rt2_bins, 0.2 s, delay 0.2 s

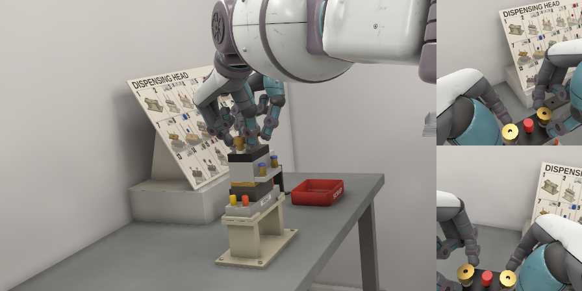R 798 246 230, 1 39 -92, 100 -1 1, 16, tips 21 32 153, 23 82 155, 9 55 79. L 784 320 232, -1 -41 -91, -100 0 1, 16, tips 21 -33 153, 22 -85 155, 9 -55 81. Camera 199 1113 404, 61 -77 -18, -79 -60 -11

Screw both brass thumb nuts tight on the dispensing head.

0 129 128 128 128 130 178 218 128 130 128 128 128 128 128 128 131 127 128 128 128 128 177 217 128 126 128 128 128 128 128 128 131
